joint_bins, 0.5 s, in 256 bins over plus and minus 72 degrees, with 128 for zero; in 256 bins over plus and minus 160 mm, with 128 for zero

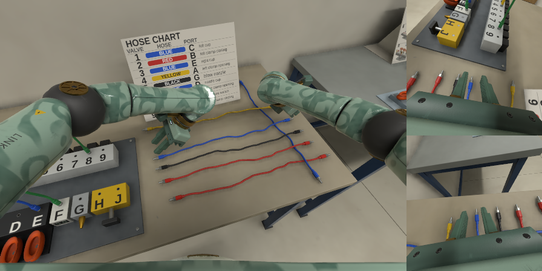R joints 69 24 -85 59 62 -104 -39, 618 -334 77, 30 -63 -71, -90 -43 0, 31. L joints 80 1 -111 58 135 -141 45, 453 147 78, -24 67 -71, 94 34 1, 29. Torso joints 413. Base. Head 0 53. Camera 117 -1 581, 60 0 -80, 0 -100 0

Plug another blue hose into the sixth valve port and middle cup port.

126 124 126 120 124 135 124 72 123 124 129 119 123 129 123 67 128 128 128 128 128 128
